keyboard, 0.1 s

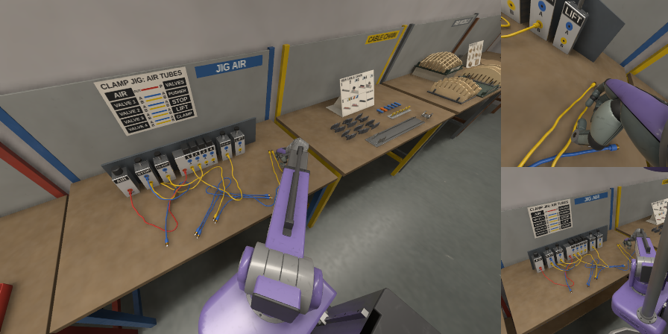R 172 770 750, -6 100 -6, -36 4 93, 11, tips 17 26 104, 17 69 105, 6 36 86, -9 31 79, -18 32 70. Base. Camera 838, 0 73 68, 100 0 0

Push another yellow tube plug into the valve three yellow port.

> a3 r1 w7 e5
